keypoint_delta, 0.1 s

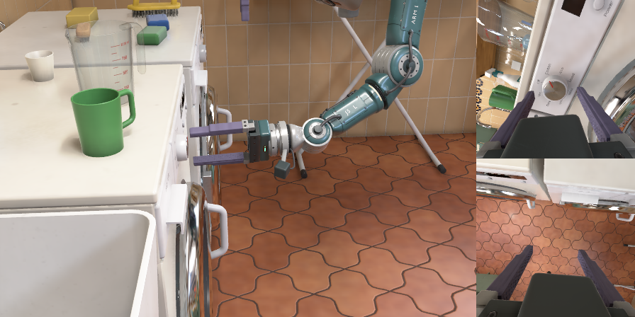R 7 302 1372, 0 100 0, -2 0 100, 80. L -91 475 995, -100 3 -9, -1 91 42, 75. Camera 1251, -1 45 89, 100 3 0

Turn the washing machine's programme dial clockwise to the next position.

R500500500 L548500504499502501500494497
